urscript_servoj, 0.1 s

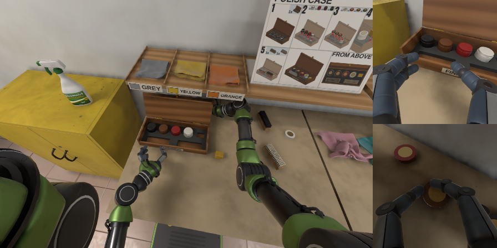R joints -3 31 68 52 -82 39, 765 -55 834, 69 33 -64, 54 -83 15, 26, tips 0 -28 145, 12 1 144, -12 30 147. L joints 9 -46 138 65 -41 33, 403 214 890, 92 21 -33, 22 -98 1, 56, tips 0 37 145, 12 -36 147, -12 -36 147. Torso joints 534. Base. Camera 105 11 1531, 59 9 -80, 14 -99 0
servoj([-0.0574, 0.5373, 1.1879, 0.9014, -1.4351, 0.6740]) # right
rq_move(202) # right
set_thumb([0.000, -0.028, 0.145]) # right
set_index([0.012, 0.001, 0.144]) # right
set_middle([-0.012, 0.030, 0.147]) # right
servoj([0.1557, -0.7991, 2.4081, 1.1392, -0.7142, 0.5815]) # left
rq_move(142) # left
set_thumb([0.000, 0.037, 0.145]) # left
set_index([0.012, -0.036, 0.147]) # left
set_middle([-0.012, -0.036, 0.147]) # left
set_torso([0.534])
set_base([0.000, 0.000, 0.0000])

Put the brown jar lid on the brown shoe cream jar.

servoj([-0.0448, 0.5026, 1.2599, 0.8987, -1.4619, 0.7018]) # right
rq_move(233) # right
set_thumb([0.000, -0.024, 0.144]) # right
set_index([0.012, 0.000, 0.144]) # right
set_middle([-0.012, 0.021, 0.145]) # right
set_index([0.012, -0.035, 0.146]) # left
set_middle([-0.012, -0.037, 0.146]) # left
